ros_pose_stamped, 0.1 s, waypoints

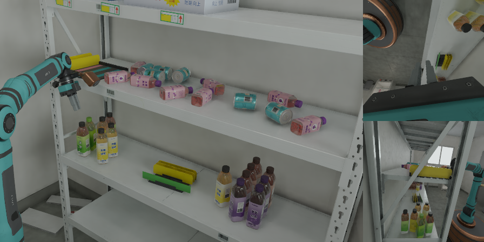R 622 83 401, -3 -37 -93, 99 13 -8, 13. Base. Camera -661 -961 1043, 85 33 -40, 38 -92 5
pose: {position: {x: 0.6224, y: 0.0825, z: 0.4006}, orientation: {x: 0.641, y: 0.744, z: -0.152, w: 0.111}}
gripper: {position: 0.0132}
base: {forward: 0.0000, left: 0.0000, turn_left: 0.000}

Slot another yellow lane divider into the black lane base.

pose: {position: {x: 0.6053, y: 0.0263, z: 0.2544}, orientation: {x: 0.682, y: 0.691, z: -0.232, w: 0.068}}
base: {forward: 0.0000, left: -0.0001, turn_left: 0.000}
